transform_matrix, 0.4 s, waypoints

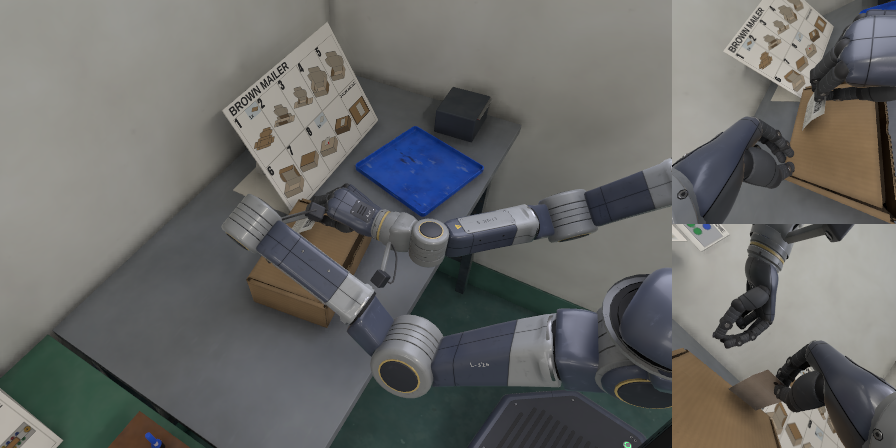R 662 178 159, 81 7 -58, 54 27 80, 0, tips 15 39 124, 23 50 125, 7 49 125, -10 43 56, -22 42 51. L 673 300 147, -2 2 -100, -85 52 3, 4, tips 15 -37 124, 24 -56 125, 6 -56 125, -10 -40 66, -22 -39 59. Base. Camera 137 635 922, 47 -46 -75, -74 -67 -6
right matrix: -0.214 0.540 0.814 0.662 0.960 0.269 0.074 0.178 -0.178 0.797 -0.576 0.159; gripper: 0.000; thumb: 0.015 0.039 0.124; index: 0.023 0.050 0.125; middle: 0.007 0.049 0.125; ring: -0.010 0.043 0.056; little: -0.022 0.042 0.051
left matrix: -0.522 -0.853 -0.021 0.673 -0.853 0.521 0.015 0.300 -0.002 0.026 -1.000 0.147; gripper: 0.004; thumb: 0.015 -0.037 0.124; index: 0.024 -0.056 0.125; middle: 0.006 -0.056 0.125; ring: -0.010 -0.040 0.066; little: -0.022 -0.039 0.059
base: 0.000 0.000 0.000

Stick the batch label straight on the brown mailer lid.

right matrix: -0.221 0.567 0.794 0.644 0.958 0.277 0.069 0.172 -0.181 0.776 -0.604 0.132; thumb: 0.015 0.056 0.117; index: 0.021 0.042 0.121; middle: 0.005 0.041 0.120; ring: -0.011 0.043 0.056; little: -0.021 0.041 0.051
left matrix: -0.523 -0.852 -0.023 0.706 -0.852 0.523 0.017 0.224 -0.002 0.028 -1.000 0.119; thumb: 0.015 -0.038 0.124; index: 0.023 -0.056 0.126; ring: -0.011 -0.040 0.066; little: -0.021 -0.039 0.059
